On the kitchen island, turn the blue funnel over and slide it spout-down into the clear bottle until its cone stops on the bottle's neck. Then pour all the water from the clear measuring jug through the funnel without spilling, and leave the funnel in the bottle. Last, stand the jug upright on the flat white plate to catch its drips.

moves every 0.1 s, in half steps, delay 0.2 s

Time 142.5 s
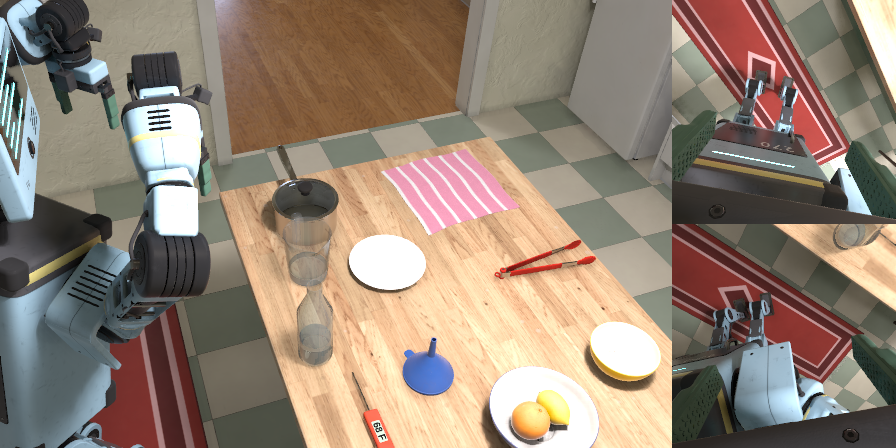C542 R431689483500600500590500457110e442673417 L378690533500600499590500457110e312672548

hold
R504504498501502502500
R510510497501506506500
R523520493504512512500
R537532488504520518500
R548540485503524523500
R555544484501526524500
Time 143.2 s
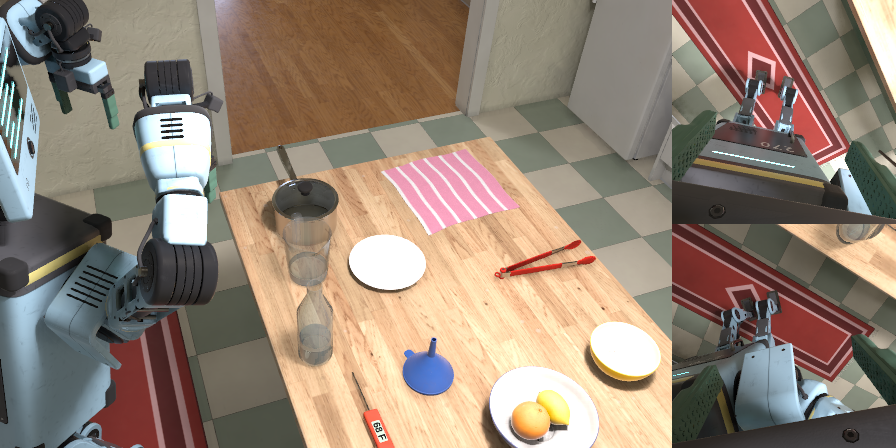C542 R434692482494600502587506451110e445676416 L378690533500600499590500457110e312672548

R556544483501528524500
R556544483499528525500e537560475
R558544482499526525500e519546470
R563546482497526526497e504534469
R563544482496528524500e492518470
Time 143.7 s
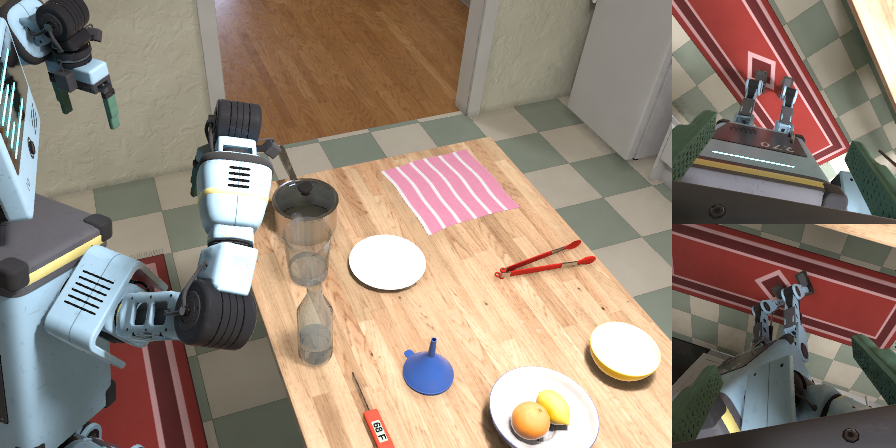C542 R449704477471596508568526431110e458692409 L378690533500600499590500457110e312672548

R564544481496528524500e493518477
R566544480496528522500e504528482
R567548482496528522500e503518487
R569546481496530522500e496506491
R568546479497530521500e503510496
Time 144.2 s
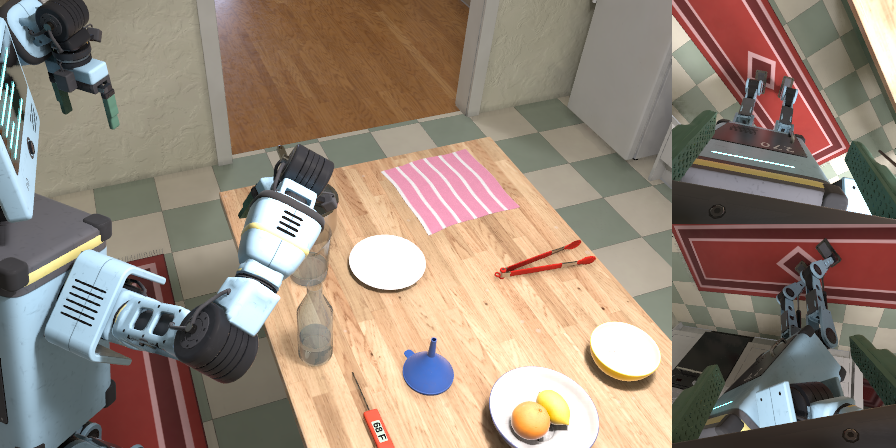C542 R467717472452587515540537416107e458700402 L378690533500600499590500457110e312673548

R569548481496530520500
R569548481496530520500
R569548481496530520500
R569550481498532519500
R568550484500532518500
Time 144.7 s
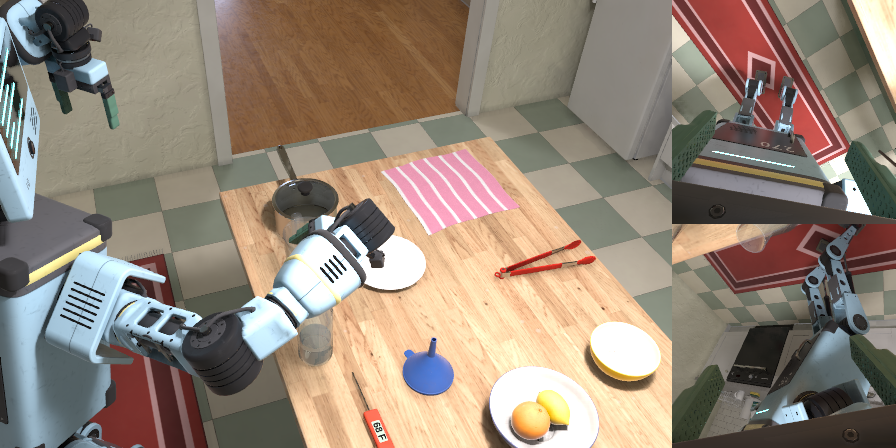C542 R485730466441576529507540409107e460705401 L378690533500600499590500457110e312672548

R568548484500532518500e517520512
R568550484500534518500
R565550483501534515500
R563550484503534514500
R564548486505534515497
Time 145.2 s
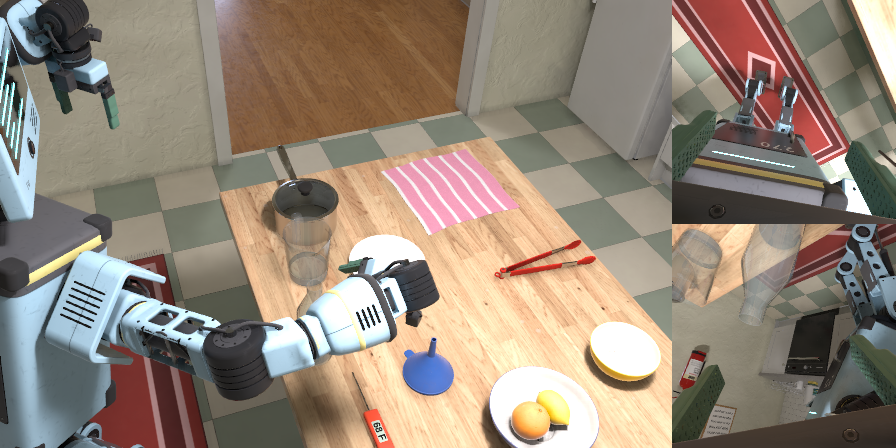C542 R504743462440565547472538412107e466712404 L378690533500600499590500457110e312672548

R563548487505534515507
R560548486505534515500
R558546487507534514500
R555544488509532513500
R553544489509534513500
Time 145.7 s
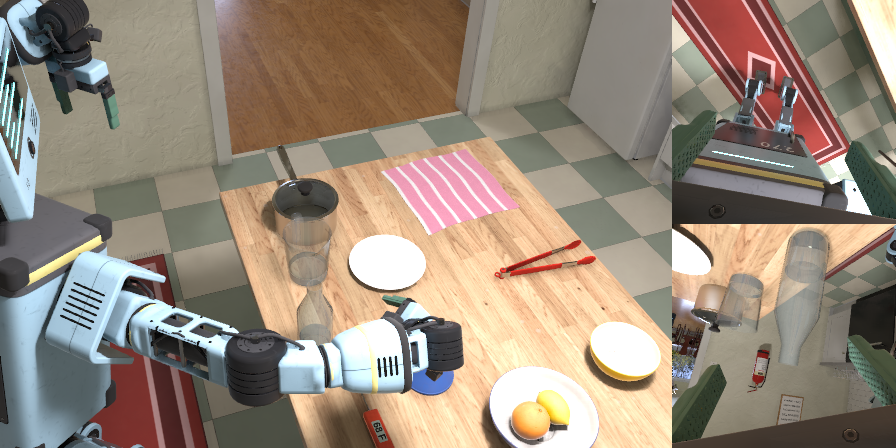C542 R521756457450554568440536428104e471722408 L378690533500600499590500457110e312672548

R551544490509534513500
R547542490512532514503
R545540491512532514500
R543538492512532514495
R540536491512532514500
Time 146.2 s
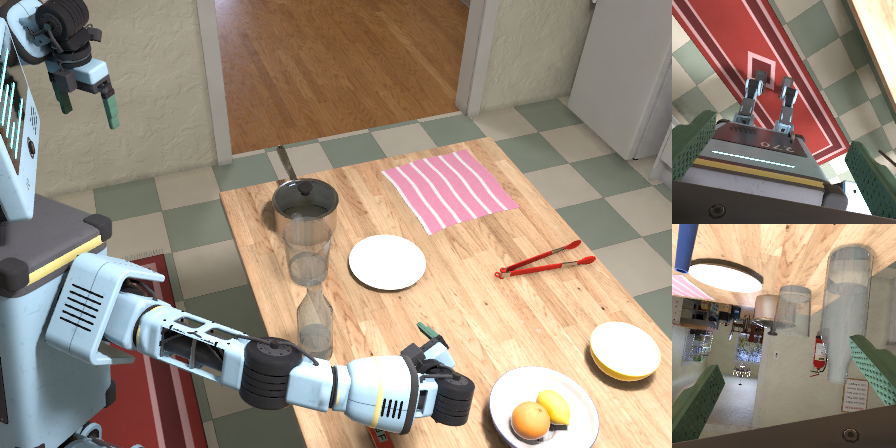C542 R534768454468540586417532454107e476732412 L378690533500600499590500457110e312672548

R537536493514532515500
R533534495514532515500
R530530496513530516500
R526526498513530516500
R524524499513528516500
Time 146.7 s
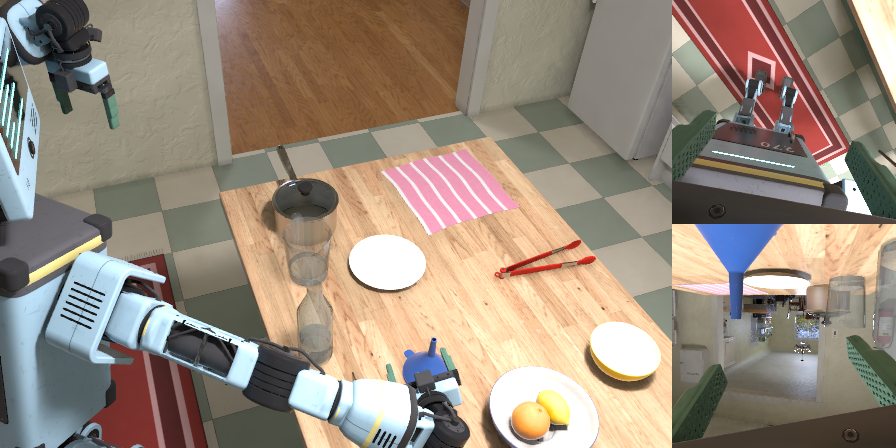C542 R544777452490526596404523484102e477741416 L378690533500600499590500457110e312672548

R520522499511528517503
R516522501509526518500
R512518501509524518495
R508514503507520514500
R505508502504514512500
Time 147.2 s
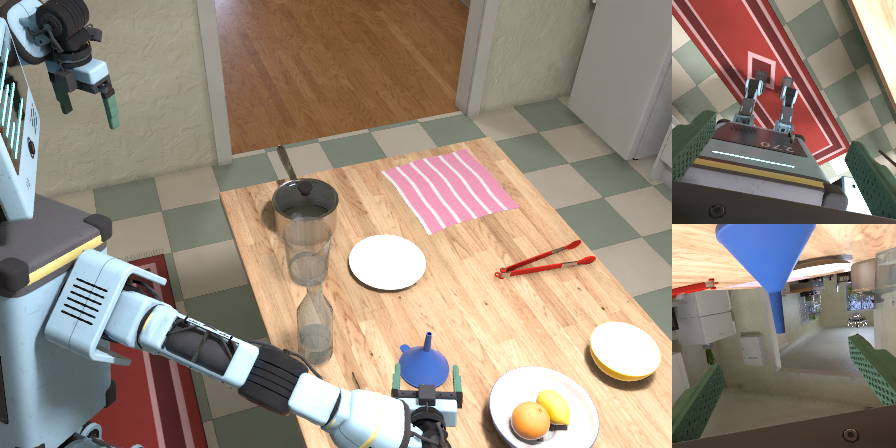C542 R550783452512515598401508511105e476740413 L378690533500600499590500457110e312672548

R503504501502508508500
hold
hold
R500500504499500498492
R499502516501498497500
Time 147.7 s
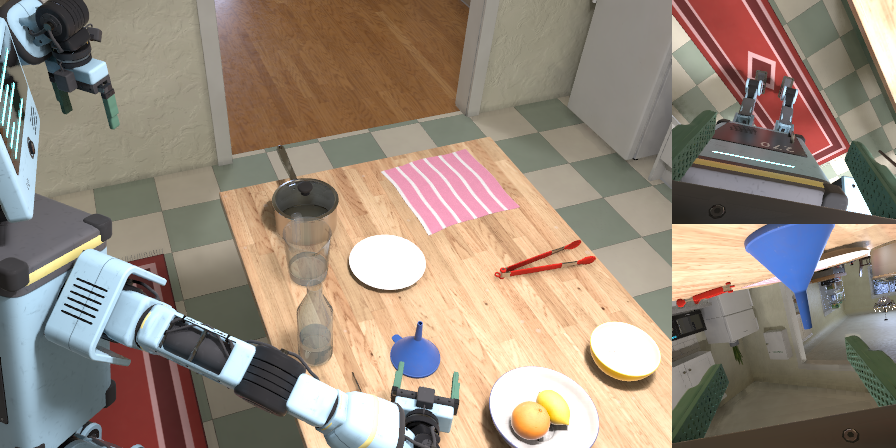C542 R551785452520514597402499520100e475737412 L378690533500600499590500457110e312672548

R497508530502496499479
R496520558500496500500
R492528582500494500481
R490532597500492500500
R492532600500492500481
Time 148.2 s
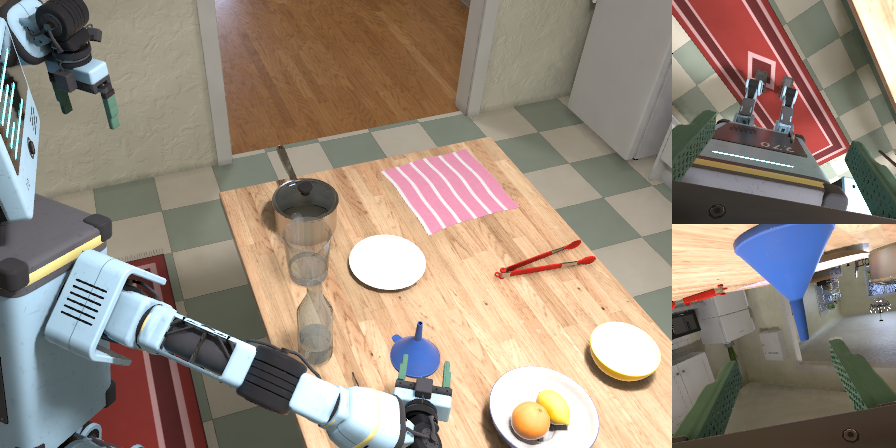C542 R550788462518513598402500518068e476738413 L378690533500600499590500457110e312672548

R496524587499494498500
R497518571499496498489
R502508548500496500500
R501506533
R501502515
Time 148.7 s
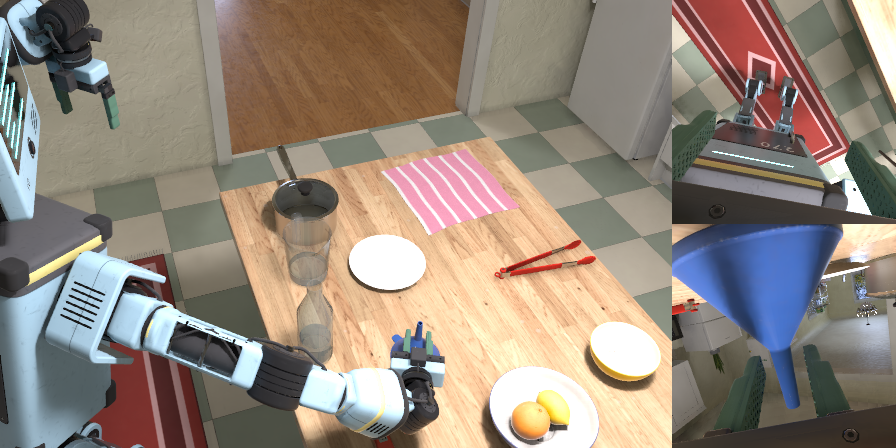C542 R549794485512513598401501512034e479745419 L378690533500600499590500457110e312672548

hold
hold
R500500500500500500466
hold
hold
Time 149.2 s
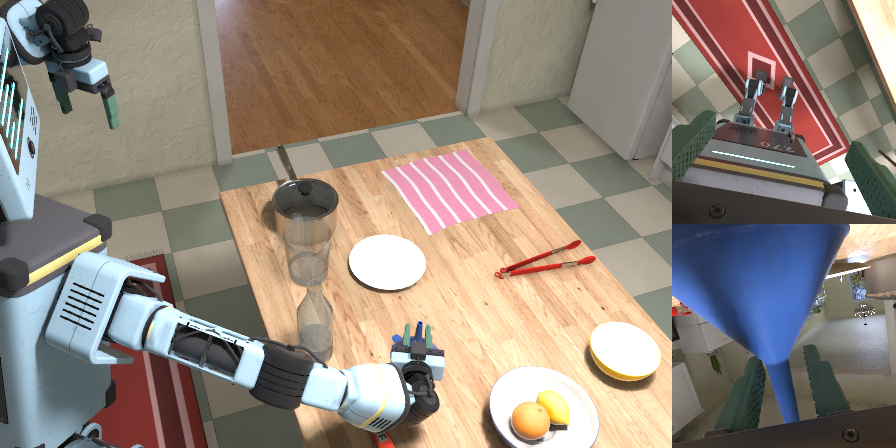C542 R549795488511513599401501511033e479747421 L378690533500600499590500457110e312672548

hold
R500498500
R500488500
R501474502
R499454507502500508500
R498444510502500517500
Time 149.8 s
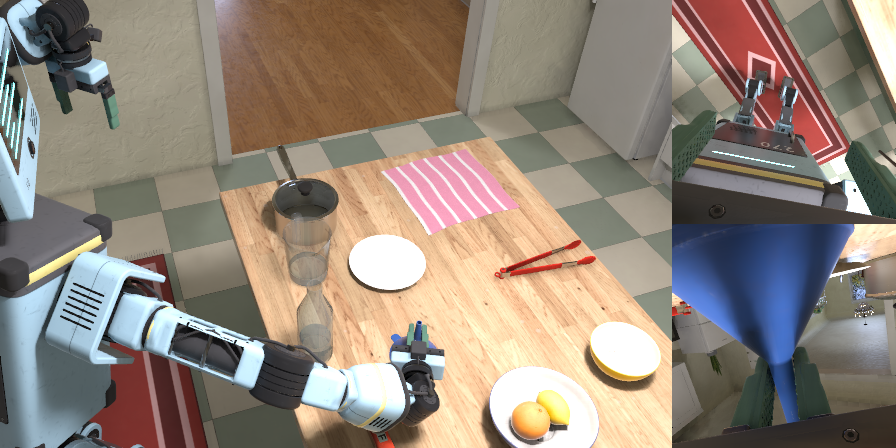C542 R549794488511513599401501511017e479746420 L378690533500600499590500457110e312673548

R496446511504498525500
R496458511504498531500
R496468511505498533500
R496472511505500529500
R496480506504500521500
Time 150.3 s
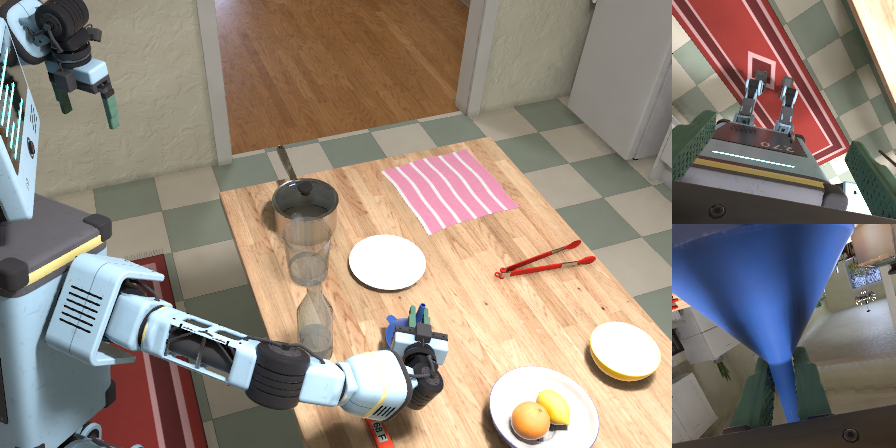C542 R549781490508512599402483510017e478740417 L378690533500600499590500457110e312672548

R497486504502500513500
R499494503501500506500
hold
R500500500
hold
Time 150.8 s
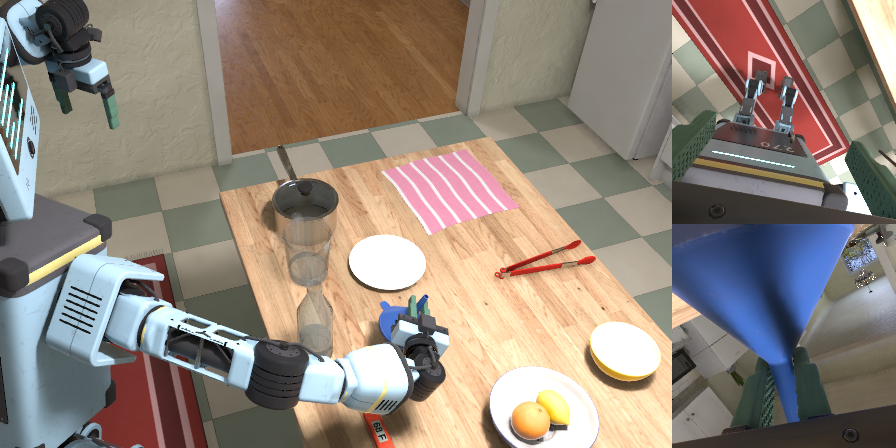C542 R548776492506511599406466509017e478739416 L378690533500600499590500457110e312672548

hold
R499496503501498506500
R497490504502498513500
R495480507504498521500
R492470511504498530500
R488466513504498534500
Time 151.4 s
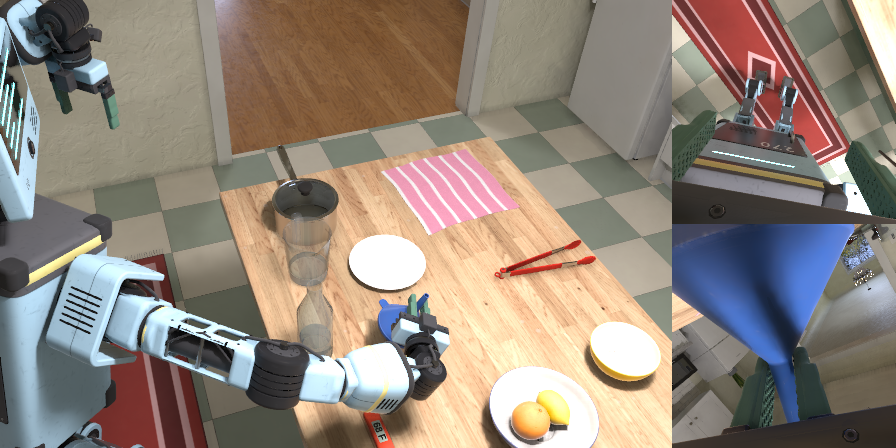C542 R548776493504510599408461508017e478739417 L378690533500600499590500457110e312672548

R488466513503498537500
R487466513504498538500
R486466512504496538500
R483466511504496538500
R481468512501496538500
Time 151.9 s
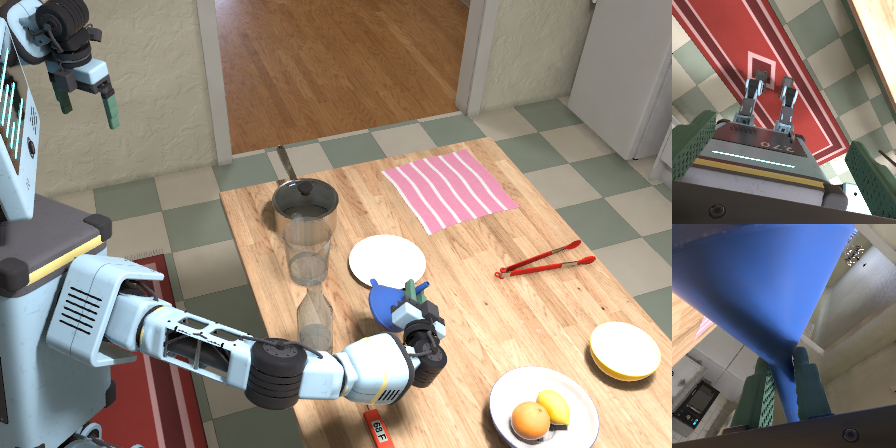C542 R545767496500507600425434505017e477737415 L378690533500600499590500457110e312672548

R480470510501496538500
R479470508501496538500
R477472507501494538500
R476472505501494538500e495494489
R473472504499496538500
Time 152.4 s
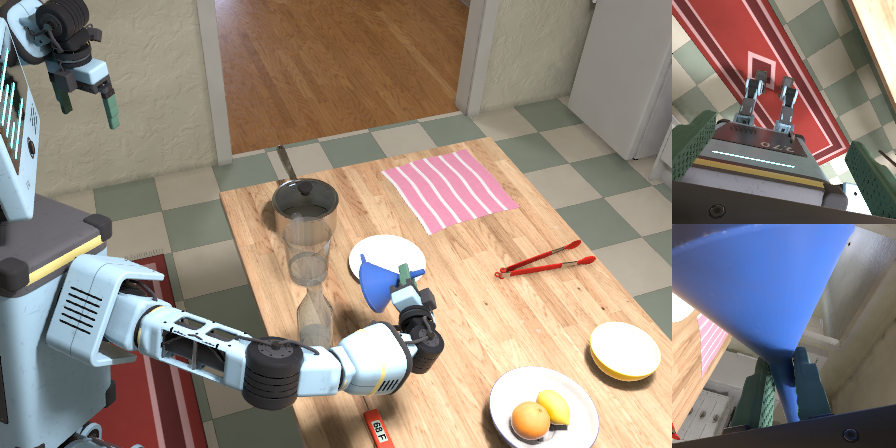C542 R540758499494504600453412501017e476733413 L378690533500600499590500457110e312672548

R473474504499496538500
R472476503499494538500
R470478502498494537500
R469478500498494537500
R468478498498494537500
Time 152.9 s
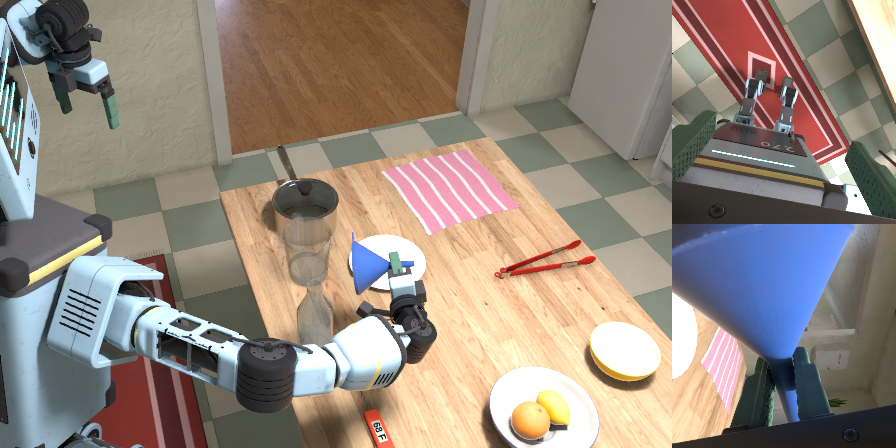C542 R533751500488501599487401499017e474730410 L378690533500600499590500457110e312673548

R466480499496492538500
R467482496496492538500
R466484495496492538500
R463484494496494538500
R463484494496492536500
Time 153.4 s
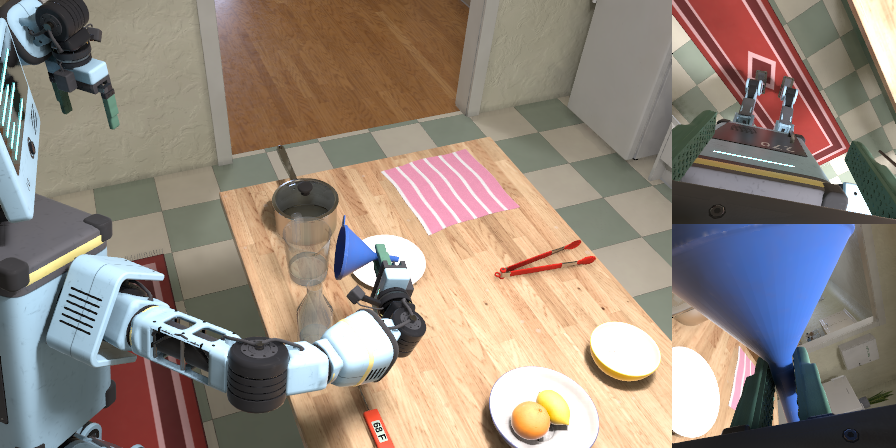C542 R524746500482498598522402502017e471725406 L378690533500600499590500457110e312673548

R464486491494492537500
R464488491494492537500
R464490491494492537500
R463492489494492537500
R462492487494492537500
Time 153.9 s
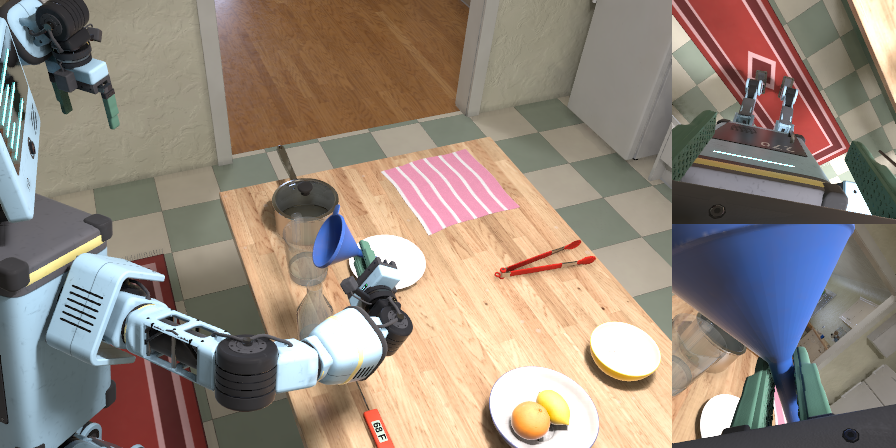C542 R514742498477495597554416508017e467718403 L378690533500600499590500457110e312673548

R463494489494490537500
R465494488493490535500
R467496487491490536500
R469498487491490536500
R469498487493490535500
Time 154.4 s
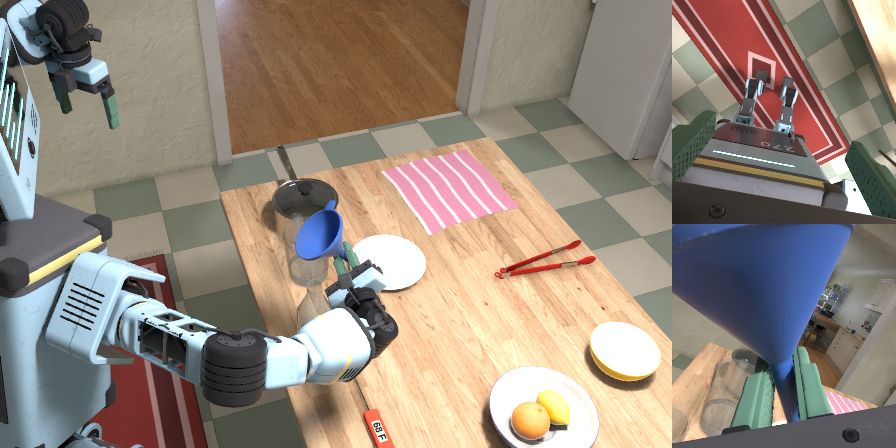C542 R504740495471492595578440518017e463713401 L378690533500600499590500457110e312673548

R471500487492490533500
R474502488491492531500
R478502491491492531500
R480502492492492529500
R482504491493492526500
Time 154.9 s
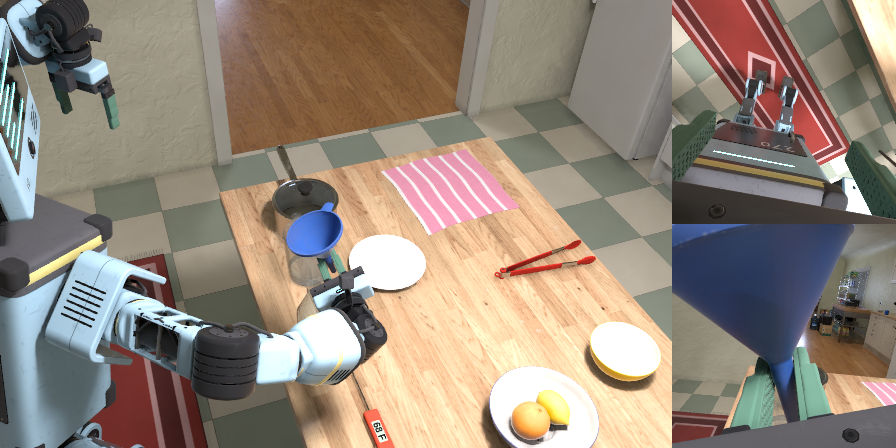C542 R496740491466489594591470529017e461708400 L378690533500600499590500457110e312673548

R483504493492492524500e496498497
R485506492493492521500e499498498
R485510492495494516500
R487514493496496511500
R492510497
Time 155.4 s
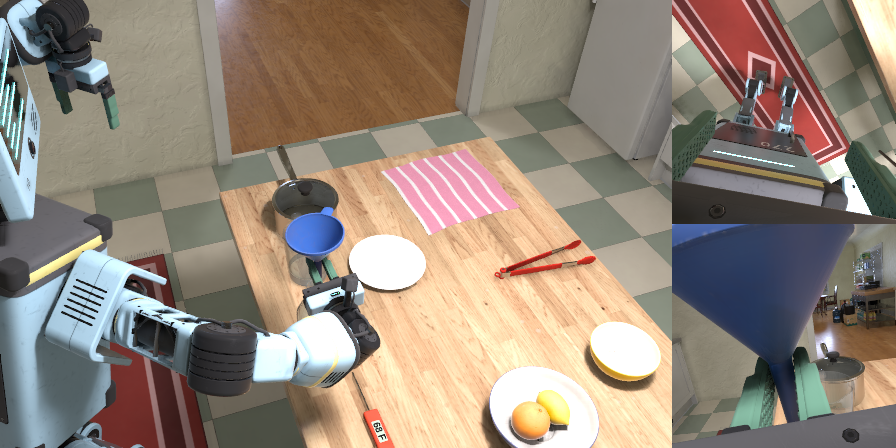C542 R491741489463487592593495537017e460706400 L378690533500600499590500457110e312673548

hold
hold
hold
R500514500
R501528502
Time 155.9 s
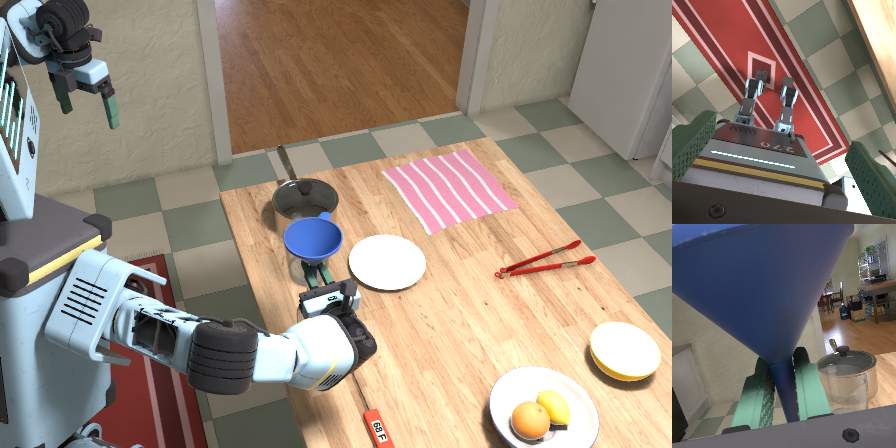C542 R489743489462487591592500539017e460706400 L378690533500600499590500457110e312672548

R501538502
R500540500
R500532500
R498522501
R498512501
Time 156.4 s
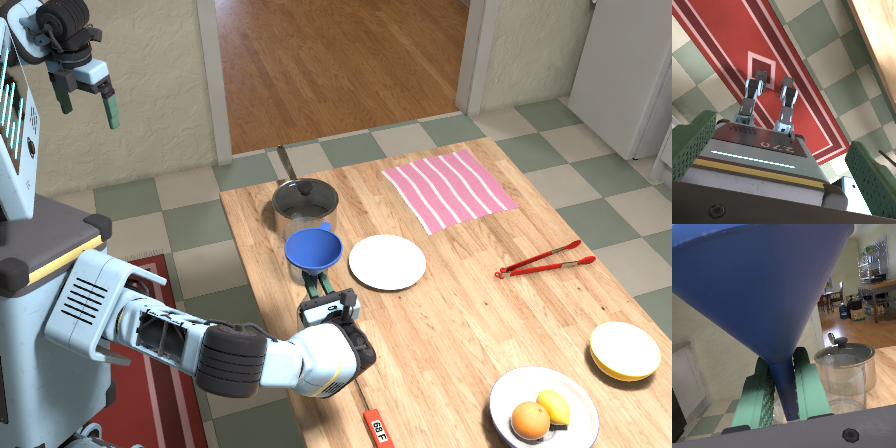C542 R490751489462487591592500539017e463709401 L378690533500600499590500457110e312672548

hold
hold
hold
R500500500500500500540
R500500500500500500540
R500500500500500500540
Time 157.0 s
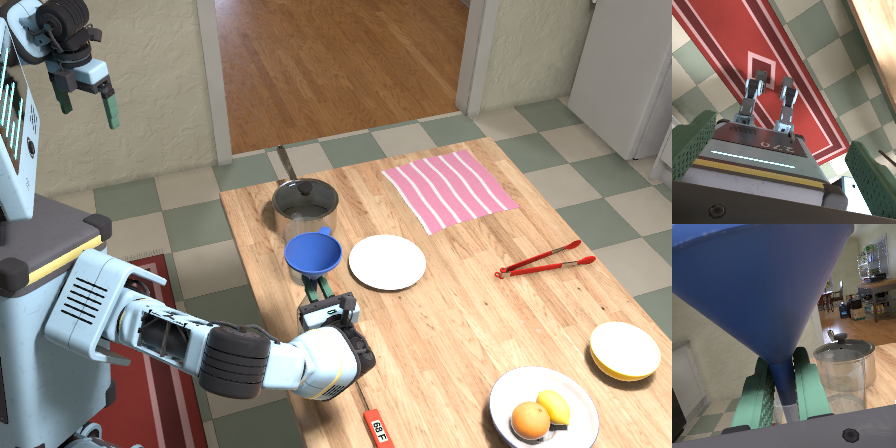C542 R489753489462487591592500539017e464711402 L378690533500600499590500457110e312672548

R500500500500500500540
R500500500500500500537
hold
hold
hold
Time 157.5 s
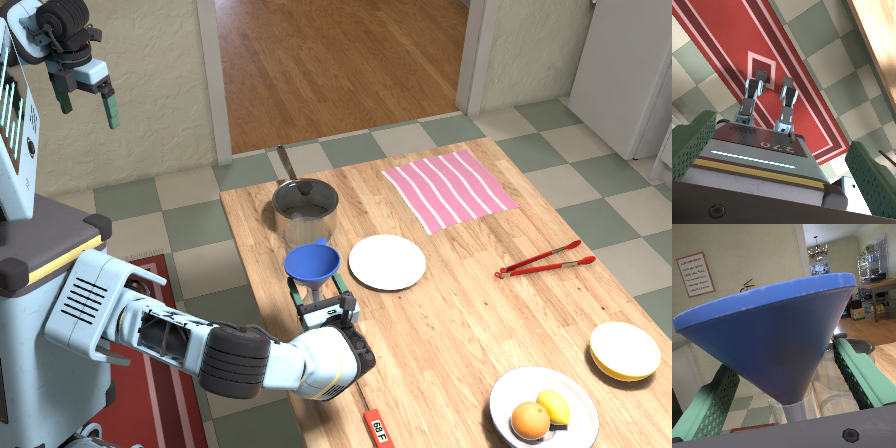C542 R489753489462487591592500539087e464711402 L378690533500600499590500457110e312672548

R503500492
R510502479
R517506462
R525510443
R536512428
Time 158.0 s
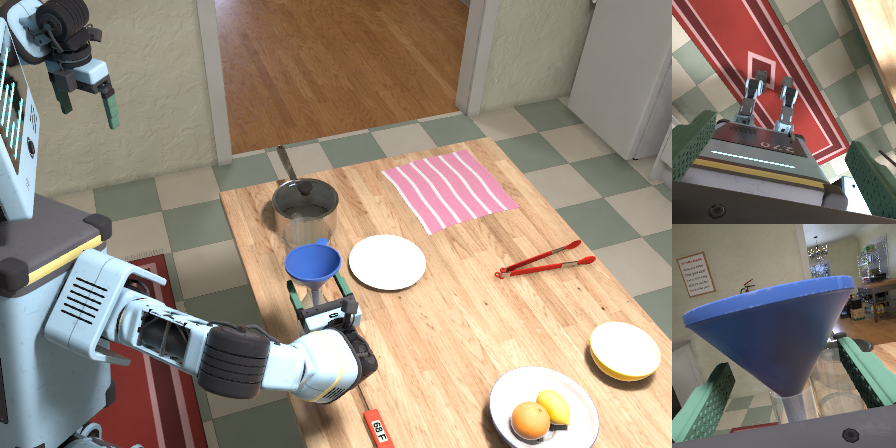C542 R491753486462487591592500539089e464711402 L378690533500600499590500457110e312672548

R546516423
R565516438499502503500
R588506470498504501500
R601488496493504499495
R599466515484506499500
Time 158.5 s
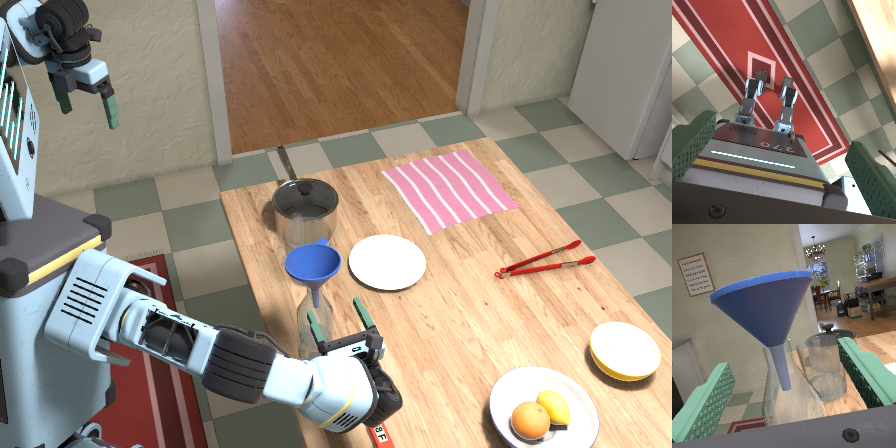C542 R504757468463487592593501538089e466714402 L378690533500600499590500457110e312672548

R584452529476508496490
R568446542470508493500
R551448553466506490485
R537454560464506491500
R521462568463504489492
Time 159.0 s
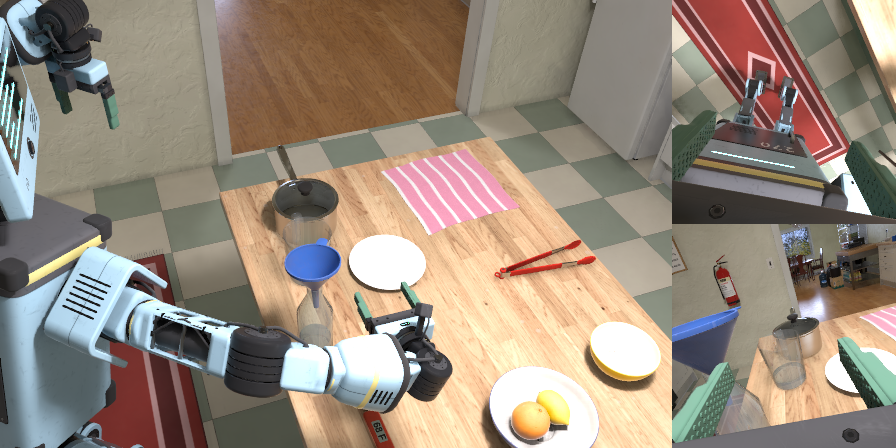C542 R526746474467508594594504533084e472720409 L378690533500600499590500457110e312672548

R506466575463502489500
R492472582463502489495
R479482589463502489500
R467492595465500488500
R458502595468498489500
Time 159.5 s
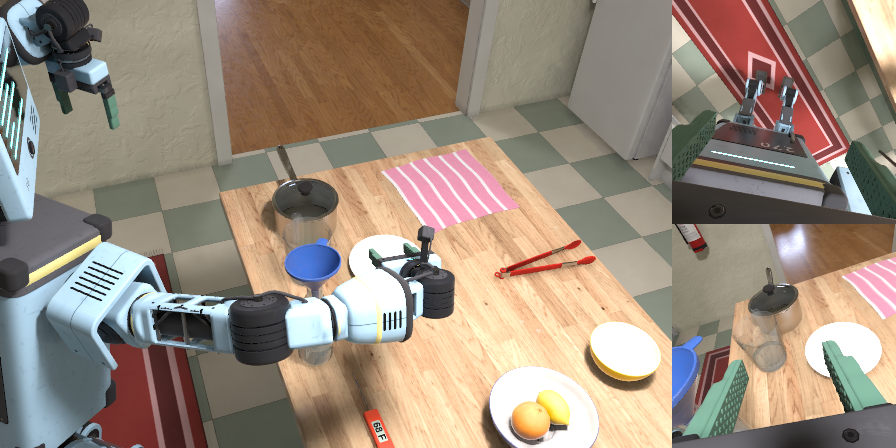C542 R528737494471542586595506529064e473710418 L378690533500600499590500457110e312672548

R451510594470498488500
R446518589470498488500
R444522584472498489500
R441526583472498489500
R439532580474496488500e477462574
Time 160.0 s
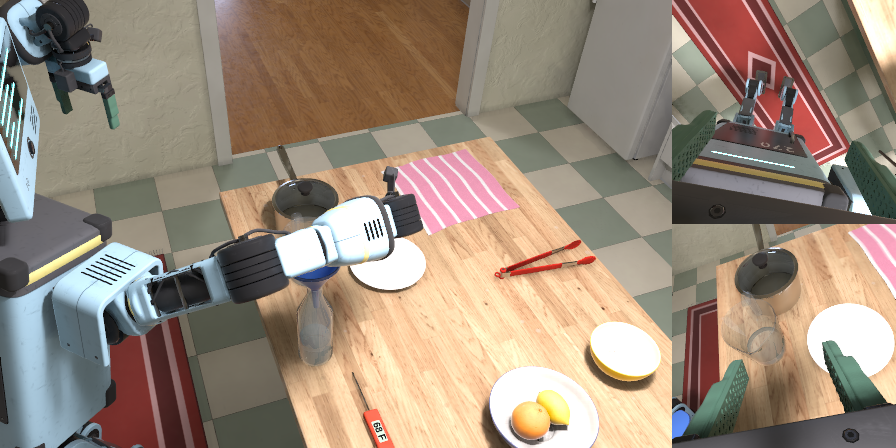C542 R516740519475568569595505529064e469693434 L378690533500600499590500457110e312672548

R438536578475496490500e487480563
R439538575475496490500e494494559
R440538572476496487500e493496562
R437548570474496488500e491502572
R437544567474496488500e488504575
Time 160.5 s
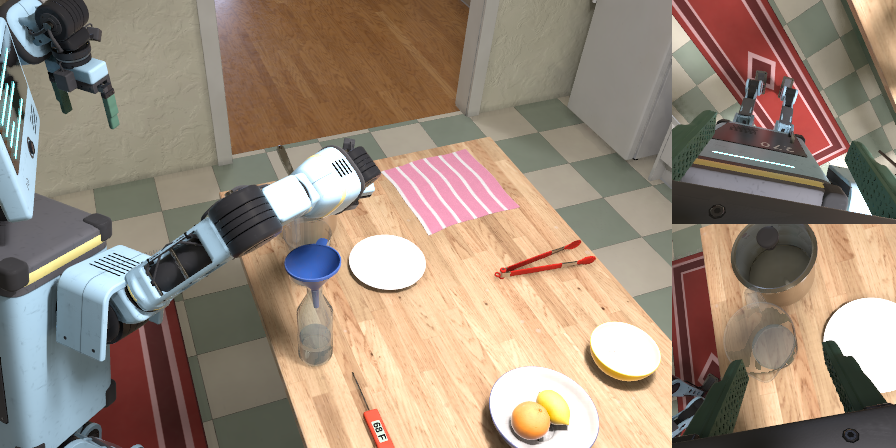C542 R500749541481585549595503531064e465684453 L378690533500600499590500457110e312672548

R440550564471496487500e487510581
R444552557470496486500e490520579
R454550546470498486500e502536566
R464546531471498487500e512548555
R480532519477500489500e512544541
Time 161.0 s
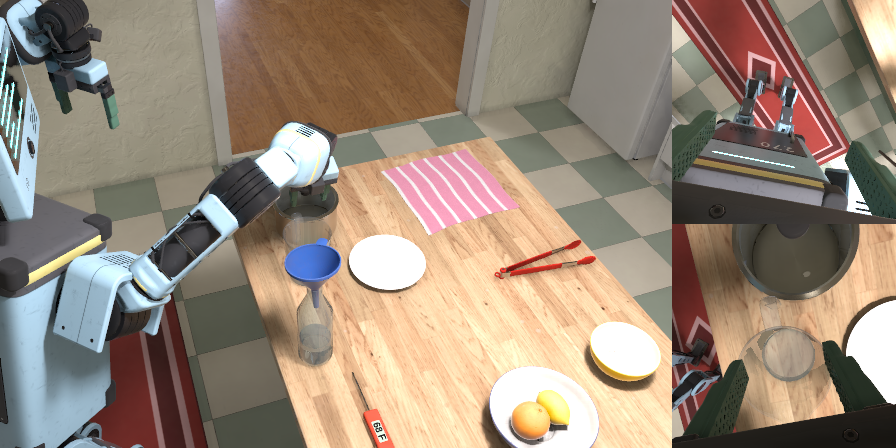C542 R484762558491597523594501534064e462687474 L378690533500600499590500457110e312672548

R493520508483500493500e507532528
R498510501491500496500e504516512
Re503506505
hold
hold
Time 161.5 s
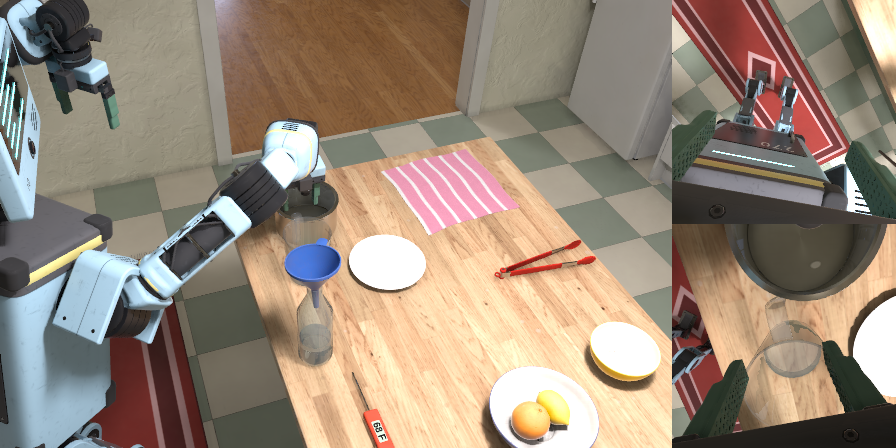C542 R480769561498600507594500534064e464696484 L378690533500600499590500457110e312673548

hold
hold
R496508509500500500488e501508506
R490520521500500500476e505524520
R486548530e509540527
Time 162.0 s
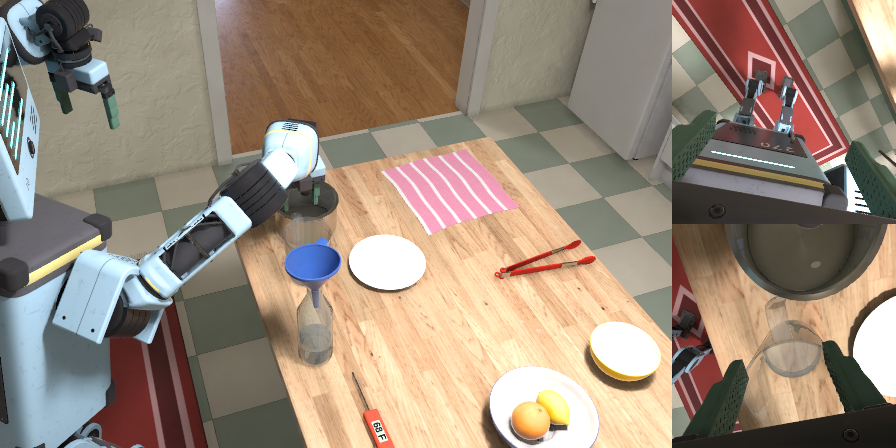C542 R480769561498600507594500534064e464697484 L378690533500600499590500457110e312672548

R487568531500498500485e512550528
R488572521e510550524
R495558512e508536516
R499536507e502516508
R496538497e505522506
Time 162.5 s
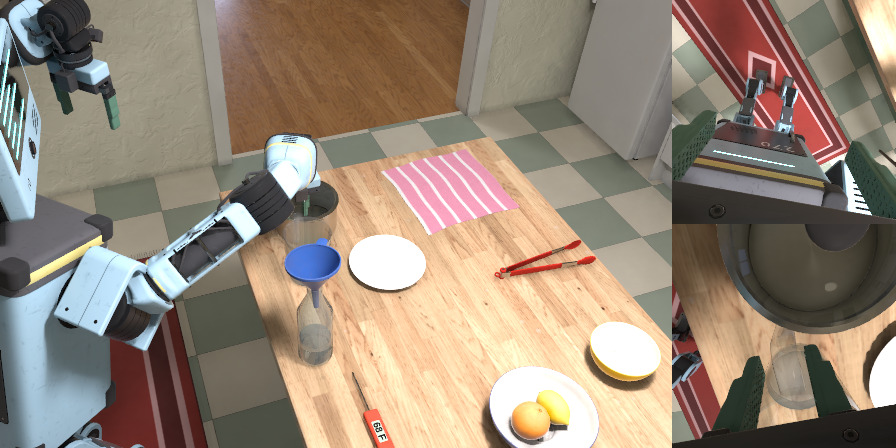C542 R477783568498600506594500535035e467707491 L378690533500600499590500457110e312673548

R500510504e504508498
Re500502500
hold
R500498500500500500465
hold
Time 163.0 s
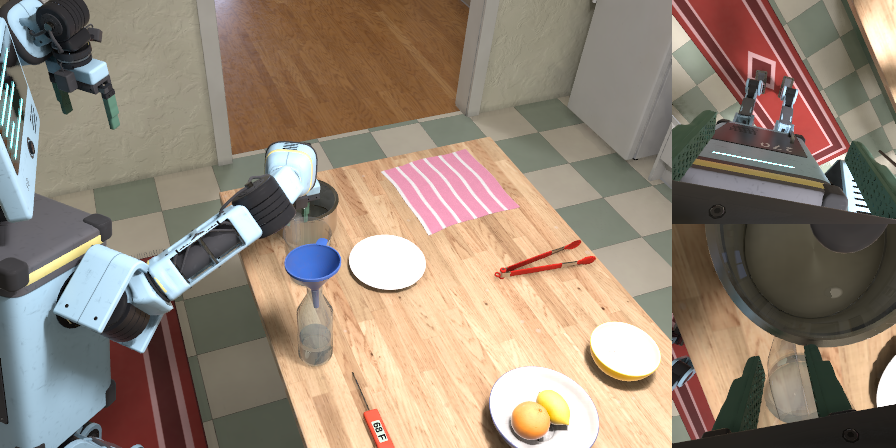C542 R477789568498600507594500535035e467711492 L378690533500600499590500457110e312672548

hold
hold
R500498500
R500492500
R500482500
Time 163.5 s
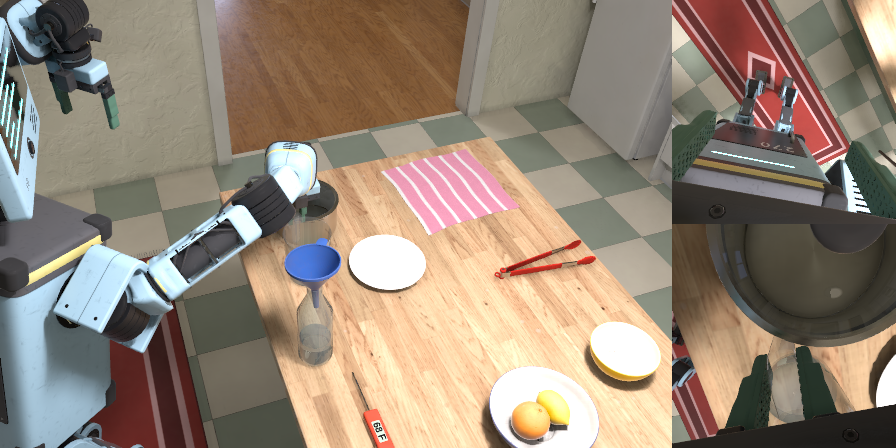C542 R477789568498600507594500535022e467711492 L378690533500600499590500457110e312672548

R499470498
R498466496
R499468498
R499476498
R499484498
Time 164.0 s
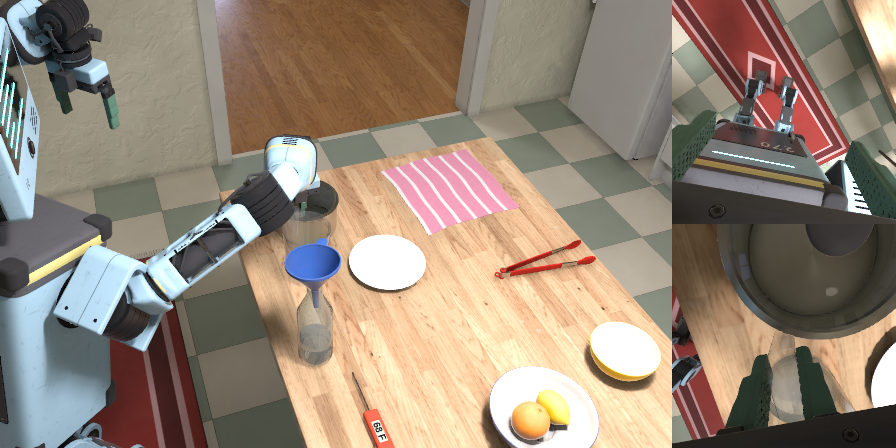C542 R477783568497600507594500535022e467708491 L378690533500600499590500457110e312672548

hold
R501498497497500499500
hold
R500498500
R500488500497500499500
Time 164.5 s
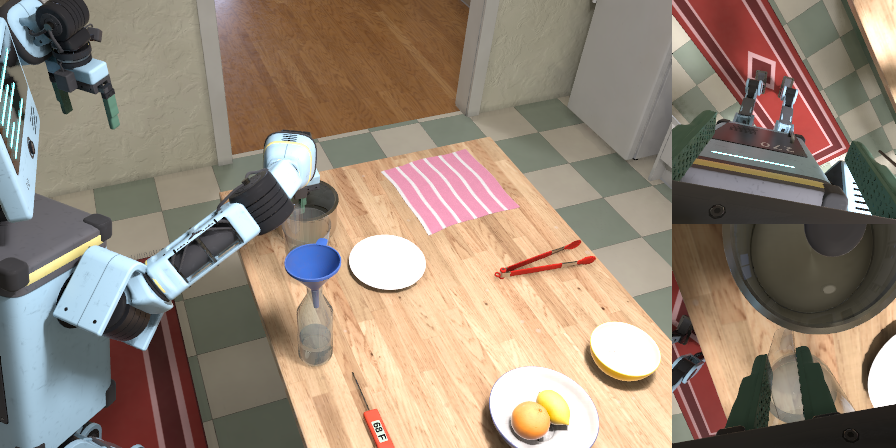C542 R477781568497600507594500535022e467707490 L378690533500600499590500457110e312672548

R499474498496500497500
R495452494e503492487
R492432488e507488479
R488412481498496501500
R479402472498492501500
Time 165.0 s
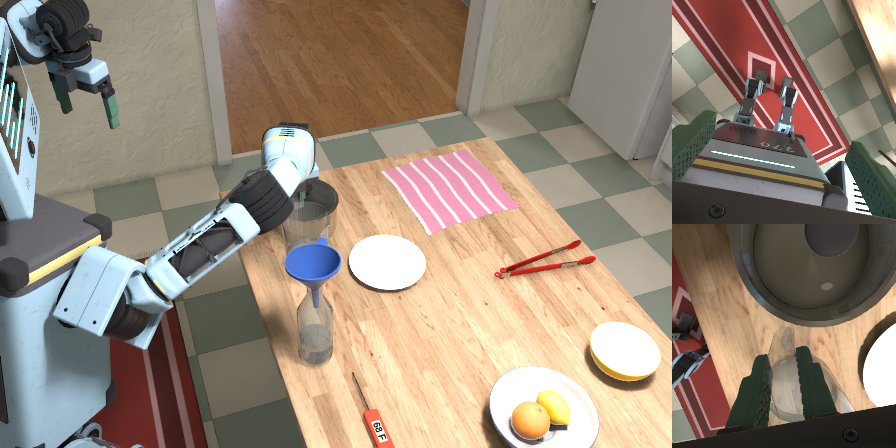C542 R476774567498600506594500535022e467705489 L378690533500600499590500457110e312672548

R469398464499486498500
R462402456499478498500
R458410447498474501500e500466446
R453416443498472501500
R450422436500468500500
